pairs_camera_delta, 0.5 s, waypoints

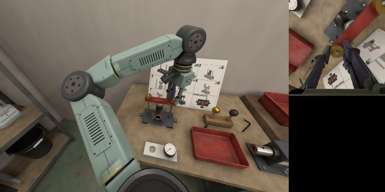R 136 12 470, 0 75 66, -48 -58 66, 28. Base. Head 11 41. Camera 486, 0 -75 -66

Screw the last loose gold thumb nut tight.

rotation rx=+0.0 ry=+3.0 rz=+2.6 grip=-28 | base forward=+0 left=+0 turn_left=+0.0
